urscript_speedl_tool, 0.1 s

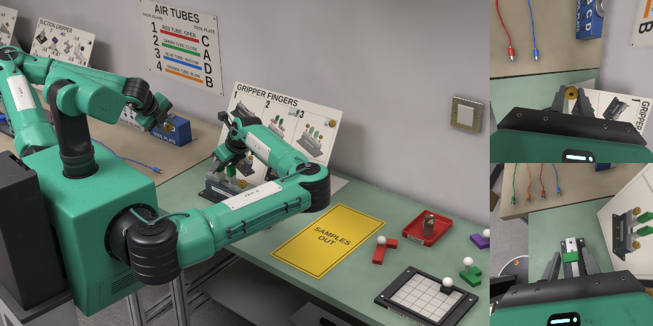R -139 1016 1762, -45 79 42, 68 0 73, 43. L -302 944 1899, 31 81 49, 67 -56 49, 24. Base. Camera 1128, -3 50 87, 100 6 0

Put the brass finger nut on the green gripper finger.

speedl(in_tool([0.045, -0.002, -0.140, 0.00, 0.00, 0.00]), a=5) # right
rq_move(155) # right
speedl(in_tool([0.000, 0.000, 0.000, 0.00, 0.00, 0.00]), a=5) # left
rq_move(255) # left
set_base([0.000, 0.000, 0.00])
